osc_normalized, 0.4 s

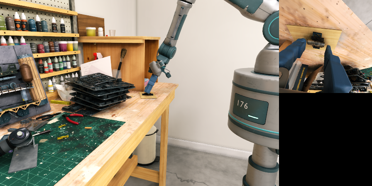R 371 -479 36, 42 -12 -90, 47 88 10, 57. Camera 853 500 316, -39 -88 -26, -91 40 0

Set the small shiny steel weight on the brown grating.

[-0.118, 0.138, 0.276, 0.000, 0.000, 0.000, -0.70]
